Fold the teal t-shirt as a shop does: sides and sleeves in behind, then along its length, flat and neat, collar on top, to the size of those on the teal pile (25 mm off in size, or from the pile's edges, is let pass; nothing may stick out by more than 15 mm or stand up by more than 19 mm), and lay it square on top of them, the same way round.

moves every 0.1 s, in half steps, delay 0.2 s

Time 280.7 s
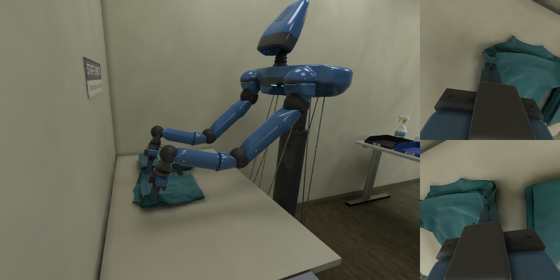C515 R418627535479592468467524591003e503585582 L442627469464593511467476591003e538585485

R530462511496502509500 L531462509496498509500
R530462511496504509500 L530462511496498509500
R528464510497504512500 L528464510495496511500
R528466510497502512500 L528466510495496511500
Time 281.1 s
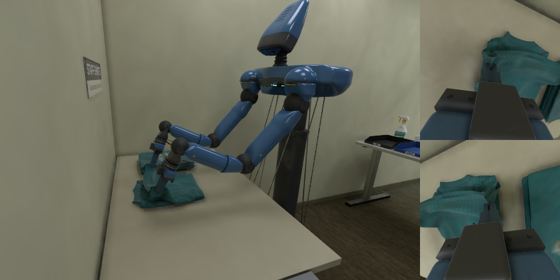C515 R424619538471589465467525591003e510593585 L448619471456589508467476591003e545593488

R530464511498502510500 L528466512495498511500
R530464511498502510500 L528466512496498509500
R530466511498502510500 L530466511494498508500
R530470511498502510500 L530468511494498508500
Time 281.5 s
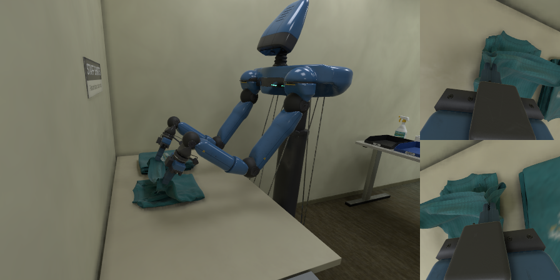C515 R431611540462586464467524591003e517599587 L455611473448585503467477592003e552598491

R530470511498502510500 L528470512496498509500
R528472510498504510500 L526474511496498509500
R527474507499502508500 L525476509496498509500
R525478507499502508500 L523478508497498507500
